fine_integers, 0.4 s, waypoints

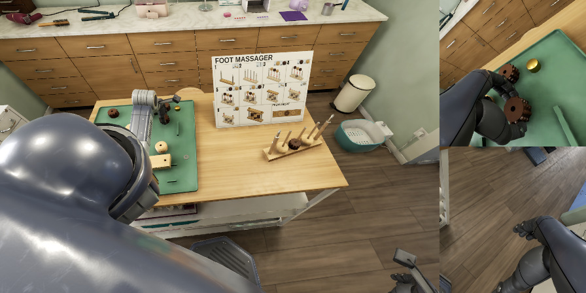R 276 -328 939, -17 12 -98, 80 -56 -21, 96, tips 15 -12 123, 21 106 124, 4 106 125, -13 107 122, -28 104 102. L 428 579 891, 0 0 -100, -69 -73 0, 41, tips 15 -19 124, 24 -75 125, 6 -75 125, -10 -40 63, -21 -39 57. Base. Head 33 56. Camera 92 41 1497, 47 31 -83, 55 -83 0
27633,-32821,93886,-26217,-13572,1437,9600,1494,-1203,12307,2111,10564,12424,396,10633,12533,-1253,10668,12163,-2814,10436,10223,42848,57882,89072,-29159,11635,10,4131,1537,-1882,12404,2361,-7493,12514,614,-7533,12484,-1005,-4001,6298,-2084,-3896,5663,0,0,0,5843,9695

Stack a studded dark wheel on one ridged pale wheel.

27624,-32826,93887,-26203,-13568,1426,9600,1492,-1200,12307,2112,10562,12425,393,10631,12533,-1256,10666,12164,-2816,10434,10224,42854,57899,89473,-29160,11635,7,2631,1530,-2925,12221,2291,-6819,12415,608,-6866,12320,-997,-4104,5808,-2080,-3975,5281,9,-11,-5,5832,9695
